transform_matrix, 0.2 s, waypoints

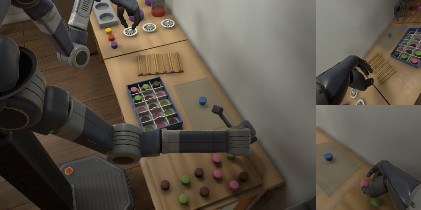R 633 -192 57, -10 31 -94, 95 31 0, 18, tips 15 24 125, 15 70 126, 6 43 74, -10 40 66, -21 39 60. L 399 325 212, 0 0 -100, -94 33 0, 13, tips 15 -33 124, 24 -61 126, 6 -61 126, -10 -40 66, -22 -39 59. Base. Camera 249 -578 852, 18 59 -79, 96 -29 0
right matrix: -0.289 0.952 -0.099 0.633 0.899 0.306 0.314 -0.192 0.329 0.002 -0.944 0.057; gripper: 0.018; thumb: 0.015 0.024 0.125; index: 0.015 0.070 0.126; middle: 0.006 0.043 0.074; ring: -0.010 0.040 0.066; little: -0.021 0.039 0.060
left matrix: -0.334 -0.942 -0.003 0.399 -0.942 0.334 -0.001 0.325 0.002 0.002 -1.000 0.212; gripper: 0.013; thumb: 0.015 -0.033 0.124; index: 0.024 -0.061 0.126; middle: 0.006 -0.061 0.126; ring: -0.010 -0.040 0.066; little: -0.022 -0.039 0.059
base: 0.000 0.000 0.000

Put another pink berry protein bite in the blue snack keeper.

right matrix: -0.290 0.952 -0.099 0.634 0.899 0.306 0.313 -0.192 0.328 0.001 -0.945 0.047; gripper: 0.021; thumb: 0.015 0.022 0.125; index: 0.015 0.072 0.126; middle: 0.006 0.043 0.073; ring: -0.010 0.040 0.065
left matrix: -0.334 -0.942 -0.003 0.399 -0.942 0.334 -0.001 0.325 0.002 0.002 -1.000 0.211; index: 0.024 -0.060 0.126; middle: 0.006 -0.061 0.125
